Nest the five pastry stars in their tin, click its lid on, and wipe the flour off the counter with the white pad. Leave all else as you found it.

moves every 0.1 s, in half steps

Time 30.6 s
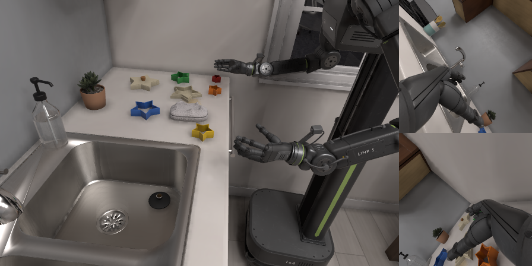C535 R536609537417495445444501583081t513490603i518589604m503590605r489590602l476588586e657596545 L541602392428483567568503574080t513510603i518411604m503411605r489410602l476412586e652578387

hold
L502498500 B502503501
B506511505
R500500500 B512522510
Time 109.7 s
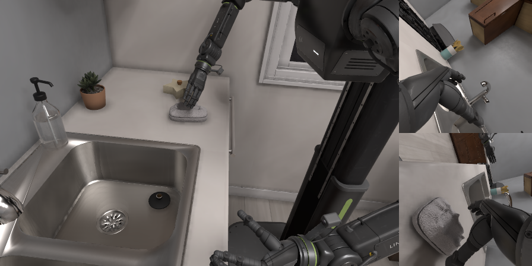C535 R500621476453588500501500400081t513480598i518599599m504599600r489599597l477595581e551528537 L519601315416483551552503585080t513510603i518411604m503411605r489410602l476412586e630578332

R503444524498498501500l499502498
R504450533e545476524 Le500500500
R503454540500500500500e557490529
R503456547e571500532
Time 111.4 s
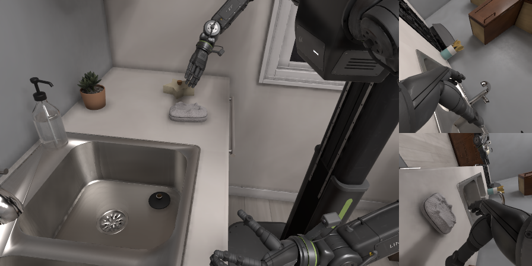C535 R501607489453588500501500400081t513480598i518599599m504599600r489599597l476595580e568522544 L519601315416483552552503585080t513510603i518411604m503411605r489410602l476412586e630578332

done
